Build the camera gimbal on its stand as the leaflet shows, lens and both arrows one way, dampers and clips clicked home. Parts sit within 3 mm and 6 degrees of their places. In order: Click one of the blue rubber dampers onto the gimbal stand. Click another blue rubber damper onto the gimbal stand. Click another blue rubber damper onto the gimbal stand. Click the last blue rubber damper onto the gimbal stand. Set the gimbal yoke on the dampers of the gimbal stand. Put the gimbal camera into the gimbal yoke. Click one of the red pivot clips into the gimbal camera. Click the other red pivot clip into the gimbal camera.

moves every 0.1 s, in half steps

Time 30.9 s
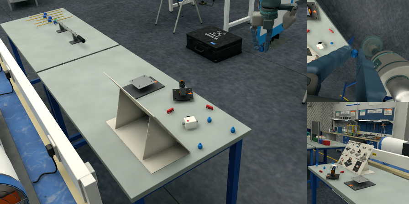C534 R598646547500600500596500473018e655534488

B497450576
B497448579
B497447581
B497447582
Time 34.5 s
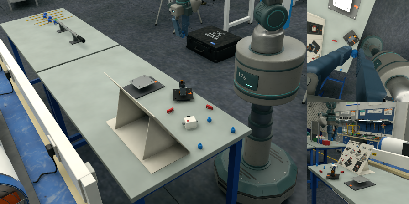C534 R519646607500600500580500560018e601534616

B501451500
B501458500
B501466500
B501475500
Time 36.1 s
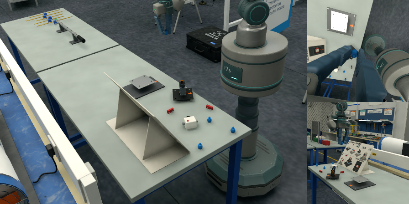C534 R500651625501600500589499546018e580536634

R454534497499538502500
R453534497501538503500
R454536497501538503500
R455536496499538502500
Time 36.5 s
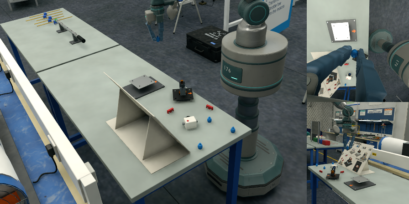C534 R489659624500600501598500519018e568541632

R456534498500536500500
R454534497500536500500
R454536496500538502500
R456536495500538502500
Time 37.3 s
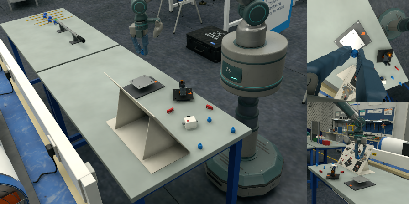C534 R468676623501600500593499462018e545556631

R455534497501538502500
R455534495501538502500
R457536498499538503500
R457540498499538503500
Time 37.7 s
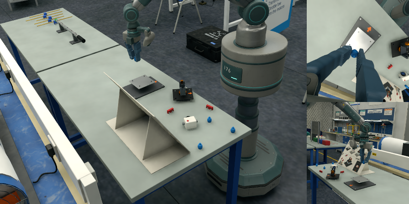C534 R458684622501600500578500437018e536565630

R463542499498536501500
R470546498499536501500
R480552498500530503500
R490554500502522501500
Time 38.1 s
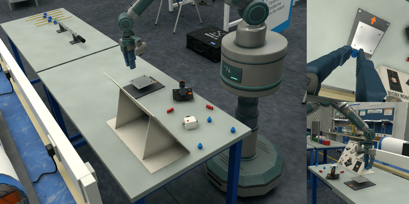C534 R450695622500600500559500419018e528575629

R496546499500512500500
R501536498
R503522499
R504512500
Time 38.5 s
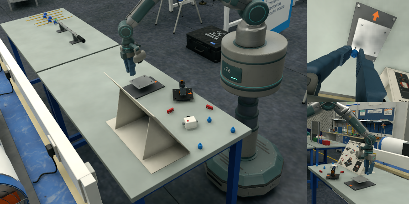C534 R449704622501600500554499416018e525581629

hold
hold
hold
R503498499
R503500499
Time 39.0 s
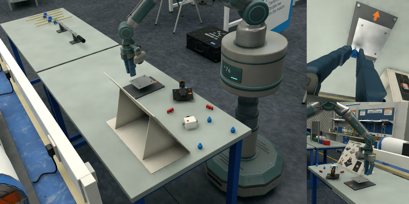C534 R450705622501600500554499416018e524581629

R503504499
R502506497
R502508497
R503510499501500503500
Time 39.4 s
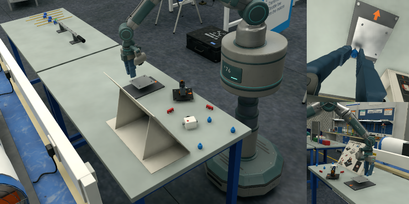C534 R450707622501600500555499416018e524582629

R503510499
R503510499
R503510499
R503508499
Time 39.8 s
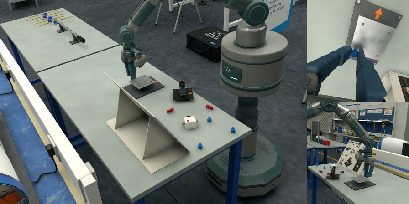C534 R449710622500600500555500416018e523584629

R503504499
hold
hold
hold
R504498498
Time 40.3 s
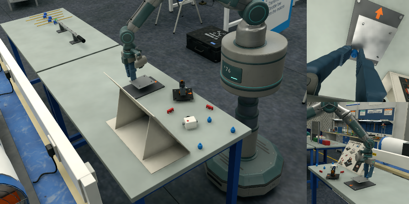C534 R449711622500600500555500416018e523584629

R506500499
hold
R503500499
R503500499
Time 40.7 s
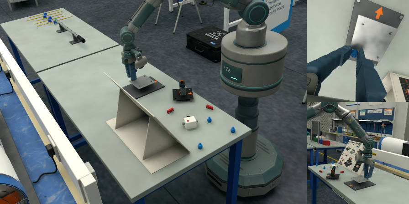C534 R450712622500600500555500416018e522584629

R503502499
hold
R503500499
R503500499
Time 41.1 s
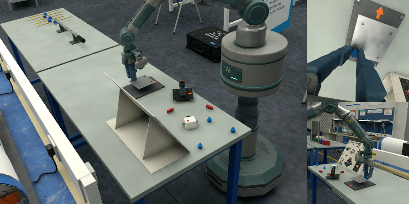C534 R450712622500600500555500416018e522585629

R503500499
R503500499
R503500499
R504502500
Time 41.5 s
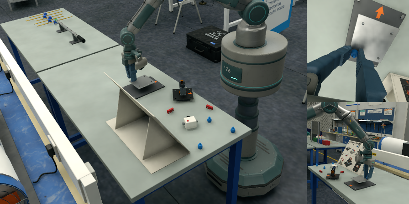C534 R450713622499600500555500416018e522585629

hold
R504502500
R503496499
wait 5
R504500500
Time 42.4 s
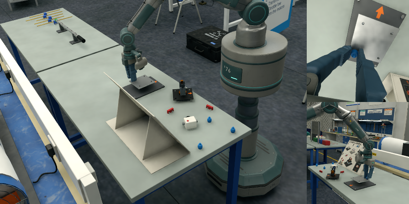C534 R450713622500600500555500416018e522585629

R504506500
R504512500
R504512500
R504508500
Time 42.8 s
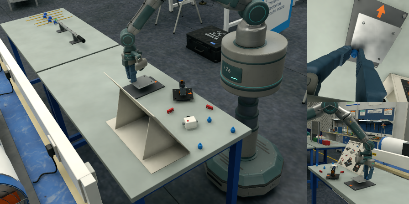C534 R449714622499600500555500416018e522586629

R506510502
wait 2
R504502501
R504506501
R506506502
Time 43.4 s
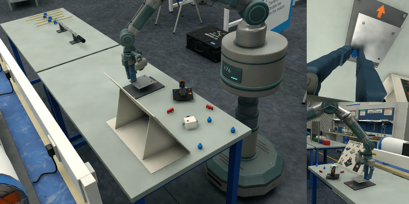C534 R449714622499600500555500416018e521586629

hold
R506504502
R506502502
hold
hold
hold
hold
hold
R504500501
hold
R504498501
R504496501
hold
hold
hold
hold
hold
hold
R504494501
hold
hold
hold
hold
hold
R503496499
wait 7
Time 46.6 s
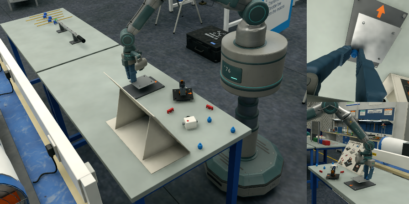C534 R449714622500600500555500416018e521586629

R503496499500500500514
R503496499500500500508
R504496501
hold
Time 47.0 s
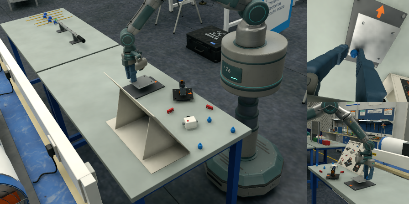C534 R450714622500600500555500416026e522586629

hold
hold
R503496499502500501506
hold
R504496498
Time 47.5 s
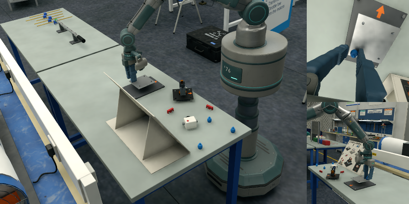C534 R450714622499600500555501416026e522586628

R504492498
R504484498
R504474498
R503464499
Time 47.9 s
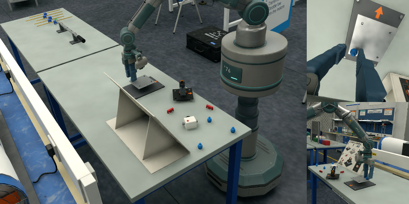C534 R450711621499600500555501416032e523584628

R503458499
R504458500
R503472499
hold
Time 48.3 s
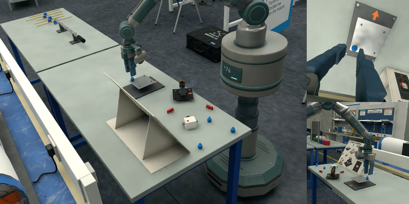C534 R450704621499600500555501416032e525580629

hold
R505490496
R509480489
R515466481
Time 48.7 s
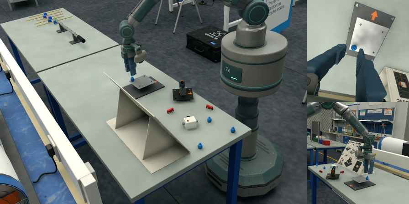C534 R451702620499600500555501416032e526578628

R521456471
R533456452
R545462431
R550474418
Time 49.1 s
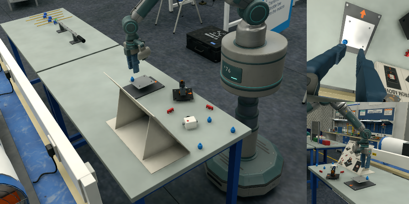C534 R457694610499600500554501416032e532571623

R551484417498500499500
R551492417
R551496417
R551498414
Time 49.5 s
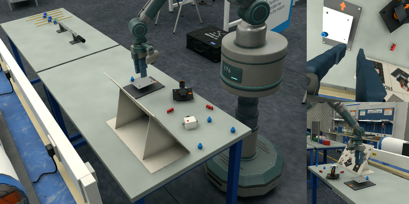C534 R468692592499600500554500416032e538566614

R550496411
R552496412
R552498415
R551498414
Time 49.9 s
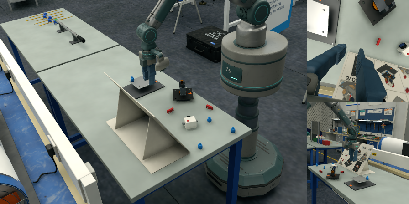C534 R478692573499600500554501416032e544565604

R551496414
R551498414
R552498415
R552498415
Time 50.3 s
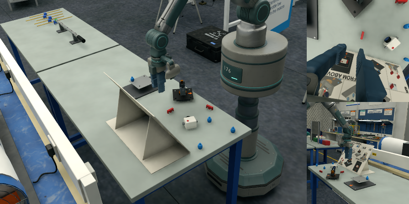C534 R489692554499600500554501416032e549565594

R550498415
R549498417
R550498418
R551496416498500499500
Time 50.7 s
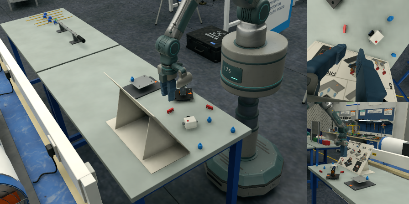C534 R500692535499600500554501416032e555567585

R551498416
R551498416
R550498415
R549498417
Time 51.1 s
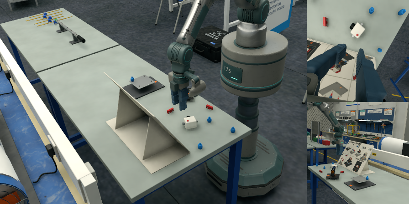C534 R511692516500600500554501416032e560571575

R549502417
R549512420
R546526425
R538548437
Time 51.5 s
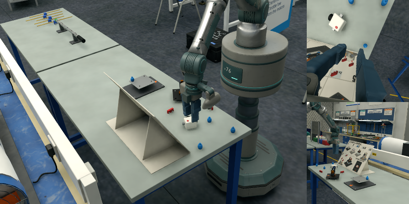C534 R521695498500600501554501416032e565579565

R530564450
R522566469
R515554484
R509536494
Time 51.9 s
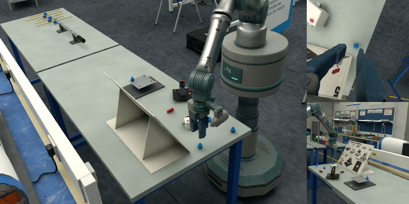C534 R526709490500600501554500416032e565589557

R504522498
R503508499
R502500501498500499500
hold
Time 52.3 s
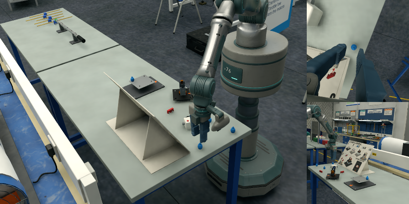C534 R527713489500600500554500416032e565592556

hold
hold
hold
R500496504
R498496506
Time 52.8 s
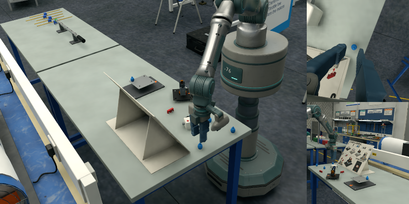C534 R526712489500600500554499416032e565592557

hold
hold
hold
R501500503
R502502504
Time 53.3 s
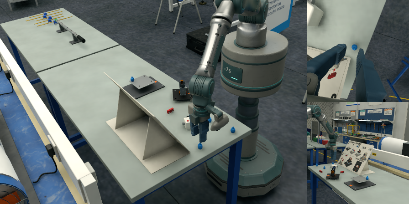C534 R526713489500600500554499416032e565592557

R502506501
R502510501
R502518501
R502520501
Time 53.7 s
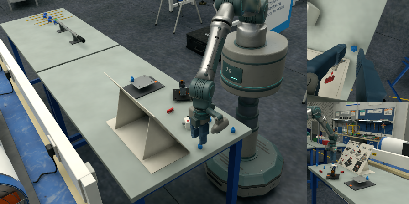C534 R527716489501600500554499416032e565594556

R499520502
R501522503
R500522504
R501520503
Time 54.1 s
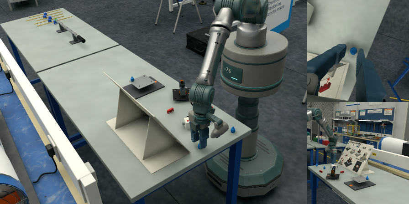C534 R526722489500600500554499416032e564597554

R501516503
R501514503
R501508503
R500504504
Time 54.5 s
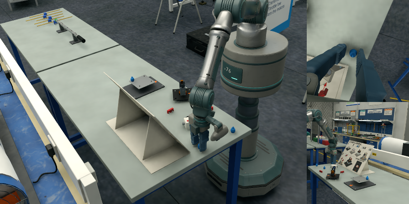C534 R526725489500600500554499416032e563600554

hold
hold
hold
R502496501502500501495
R501496503
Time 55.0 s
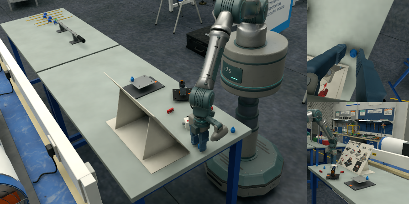C534 R526725489500600500554500416032e563600554

hold
hold
R501496503
R501496503498500499496
